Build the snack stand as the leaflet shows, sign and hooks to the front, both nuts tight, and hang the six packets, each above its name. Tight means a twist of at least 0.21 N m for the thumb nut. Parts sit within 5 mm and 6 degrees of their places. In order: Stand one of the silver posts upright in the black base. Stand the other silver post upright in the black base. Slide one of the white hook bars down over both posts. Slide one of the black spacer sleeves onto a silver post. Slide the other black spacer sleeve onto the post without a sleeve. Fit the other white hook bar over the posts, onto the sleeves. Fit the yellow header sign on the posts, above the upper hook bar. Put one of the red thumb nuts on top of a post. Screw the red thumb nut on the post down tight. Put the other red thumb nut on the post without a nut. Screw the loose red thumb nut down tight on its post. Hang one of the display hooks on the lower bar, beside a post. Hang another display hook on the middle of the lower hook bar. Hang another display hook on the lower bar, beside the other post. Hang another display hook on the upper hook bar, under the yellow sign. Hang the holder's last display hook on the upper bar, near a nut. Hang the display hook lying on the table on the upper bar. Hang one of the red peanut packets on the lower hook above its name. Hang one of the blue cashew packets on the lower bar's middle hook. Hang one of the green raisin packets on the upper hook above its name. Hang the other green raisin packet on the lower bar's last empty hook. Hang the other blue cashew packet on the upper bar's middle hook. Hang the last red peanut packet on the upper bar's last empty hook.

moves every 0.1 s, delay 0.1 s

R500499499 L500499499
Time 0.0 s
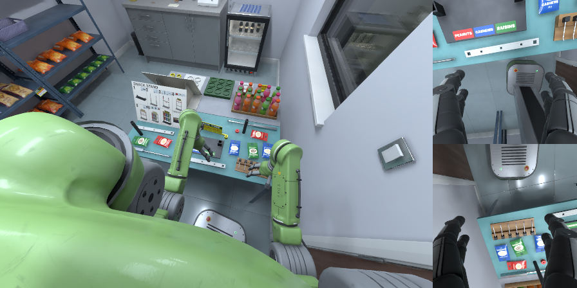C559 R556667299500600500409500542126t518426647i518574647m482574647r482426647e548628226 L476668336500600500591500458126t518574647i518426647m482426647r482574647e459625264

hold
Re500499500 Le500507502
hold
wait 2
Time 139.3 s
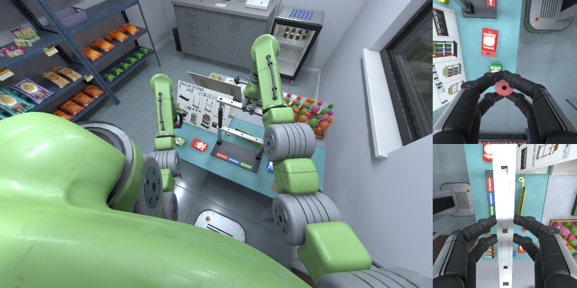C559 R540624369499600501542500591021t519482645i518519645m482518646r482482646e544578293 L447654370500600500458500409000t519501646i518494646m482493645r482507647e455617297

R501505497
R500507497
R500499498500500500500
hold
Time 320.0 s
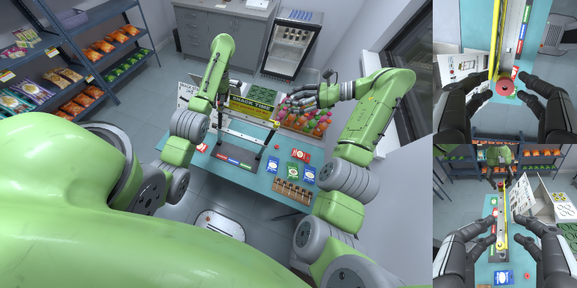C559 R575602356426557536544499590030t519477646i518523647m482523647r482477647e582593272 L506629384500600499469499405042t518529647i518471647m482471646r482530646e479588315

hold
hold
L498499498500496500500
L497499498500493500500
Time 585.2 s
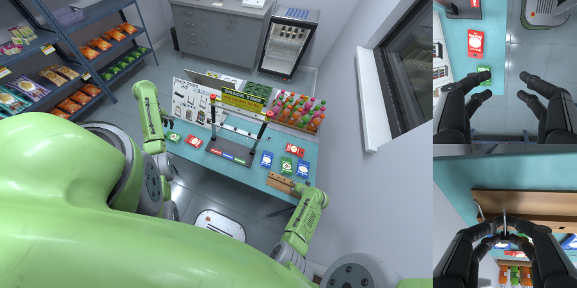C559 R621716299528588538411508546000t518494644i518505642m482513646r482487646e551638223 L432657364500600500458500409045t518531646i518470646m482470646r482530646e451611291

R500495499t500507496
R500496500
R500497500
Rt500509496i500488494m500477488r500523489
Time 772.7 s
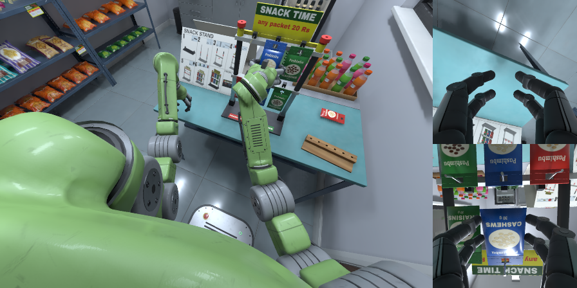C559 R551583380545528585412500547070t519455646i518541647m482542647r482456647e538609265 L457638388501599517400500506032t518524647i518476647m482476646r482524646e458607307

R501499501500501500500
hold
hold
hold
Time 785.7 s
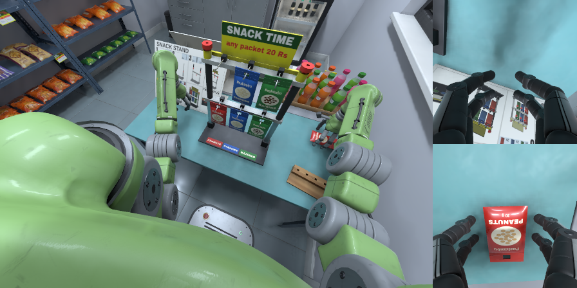C559 R633653345500600500549500587095t519444647i518556647m482556647r482444647e589588281 L457636388501599517400500505032t518524647i518476647m482476646r482524646e457604306

R499501499
hold
hold
R500499498
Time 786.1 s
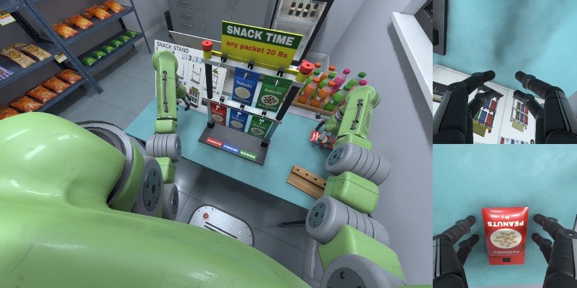C559 R633654345500600500549500587095t519444647i518556647m482556647r482444647e589588281 L457636388501599517400500505032t518524647i518476647m482476646r482524646e457604306

hold
Rt500509500i500496500m500496500r500504500
hold
Rt500506500i500495500m500496500
Rt500501500i500495500m500496500r500504500
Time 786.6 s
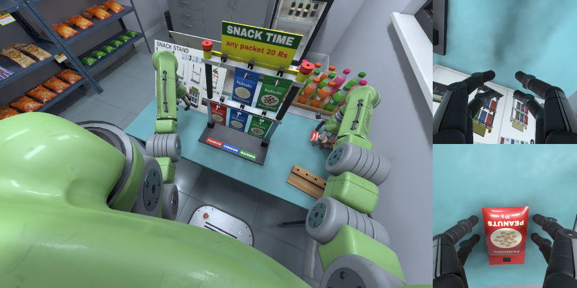C559 R633654345500600500549500587086t519451647i518553647m482553647r482447647e589588281 L456636388501599517400500505032t518524647i518476647m482476646r482524646e457604306

Rt500499500i500495500m500496500r500504500
Ri500495500m500496500r500504500
Rt500501500i500495500m500496500r500504500
Rt500502500i500495500m500495500r500504500
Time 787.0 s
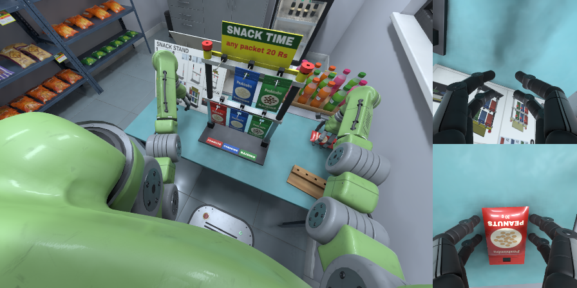C559 R633654345500600500549500587080t519452647i518548647m482549647r482451647e589588281 L456636388501599517400500505032t518524647i518476647m482476646r482524646e457604306

Rt500503500i500495500m500495500r500504500
Rt500503500i500495500m500495500r500504500
Rt500503500i500495500m500495500r500504500
Rt500499500i500500499m500500499r500505500
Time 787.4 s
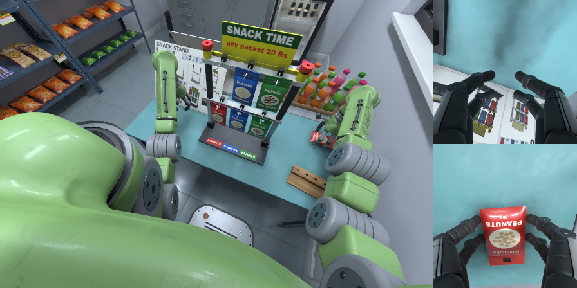C559 R633654345500600500549500587072t519454647i518542647m482544647r482455647e589588281 L456636388501599517400500505032t518524647i518476647m482476646r482524646e457604306

Rt500502500i500495500m500496500
Rt500506500i500491499m500491499r500509499
hold
Rr500509499
hold
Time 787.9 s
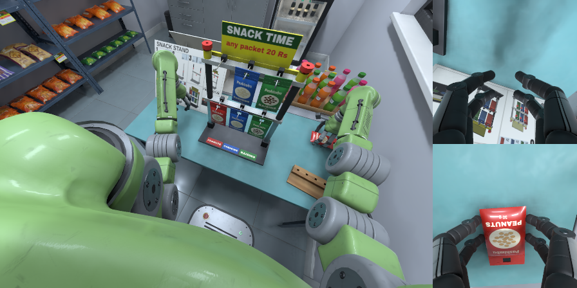C559 R633654345500600500549500587070t519455647i518541646m482543646r482457647e589588281 L456636388501599517400500505032t518524647i518476647m482476646r482524646e457604306

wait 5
R499494499500499500500
R499488498
R499483497500496499500
R498481497500493499500
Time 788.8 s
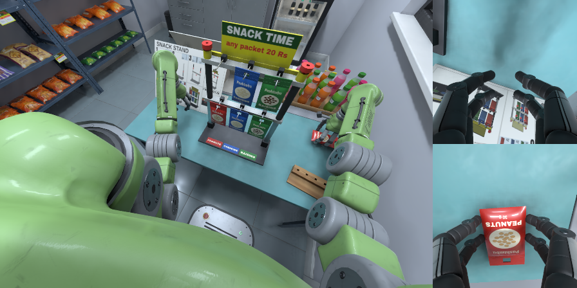C559 R633651345500600500548500588070t519455647i518541646m482543646r482457647e589587281 L456636388501599517400500505032t518524647i518476647m482476646r482524646e457604306

R497481496499489498500
R498482495499486497500
R498483494499485496500
R499482494499484496500
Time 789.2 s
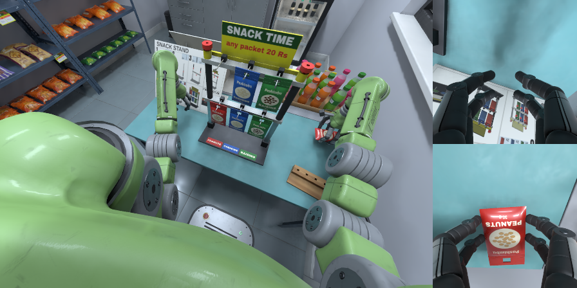C559 R632644344504600500532499595070t519455647i518541646m482543646r482457647e587586280 L457636388501599517400500505032t518524647i518476647m482476646r482524646e457604306

R499483494499483496500
R500484494499483496500
R499485494499485496500
R498486495499487497500
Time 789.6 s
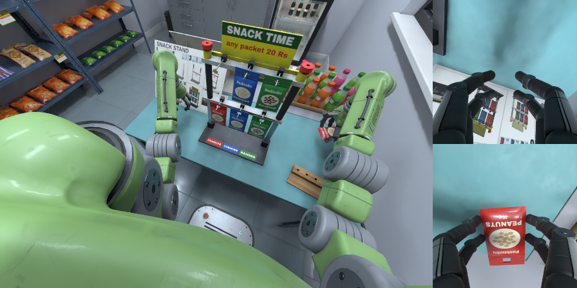C559 R632637342510599500508499600070t519455647i518541646m482543646r482457647e585587277 L457636388501599517400500505032t518524647i518476647m482476646r482524646e457604306

R498490497499490498500
R499493498499493499500
R500496498499497499500
hold
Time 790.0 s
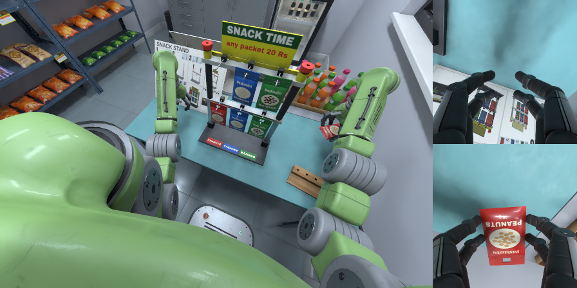C559 R632633341513599501494500600070t519455647i518541646m482543646r482457647e583587276 L457636388501599517400500505032t518524647i518476647m482476646r482524646e457604306

hold
hold
B497501500
B489505500
B477511500
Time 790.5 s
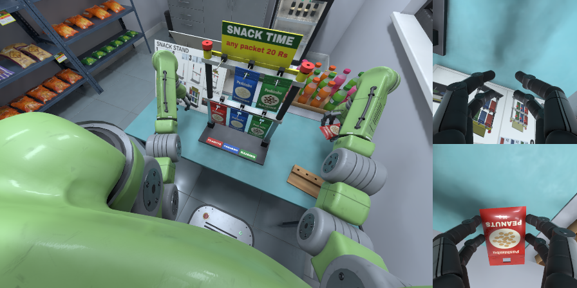C559 R632633341513599500495501600070t519455647i518541646m482543646r482457647e583587276 L456636388501599516400500505032t518524647i518476647m482476646r482524646e457604306

R497497497 B466517499
B456522499
B448526500
B443528500
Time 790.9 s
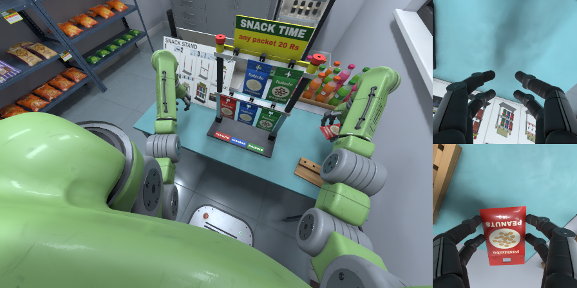C559 R631633340513599500495501600070t519455647i518541646m482543646r482457647e585587278 L456635388501599517400500505032t518524647i518476647m482476646r482524646e459604307

B442528499
B443528499
B447526499
B453523499
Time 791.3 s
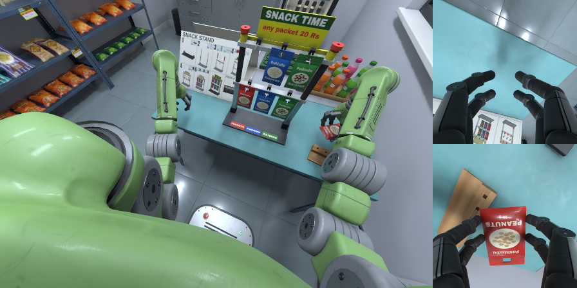C559 R632633341513599500495501600070t519455647i518541646m482543646r482457647e586587279 L457636388501599517400500505032t518524647i518476647m482476646r482524646e460604309

B462519500
B472514500
B484507500
hold
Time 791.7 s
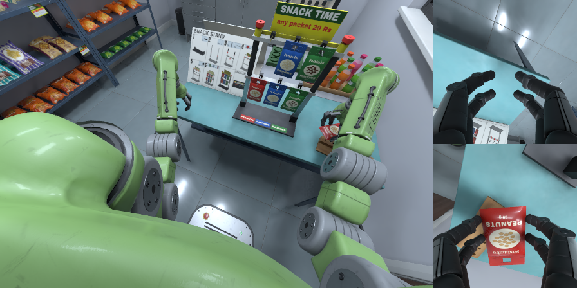C559 R633633342514599500495501600070t519455647i518541646m482543646r482457647e585587278 L457636389502599517400501506032t518524647i518476647m482476646r482524646e459605308

hold
hold
hold
hold
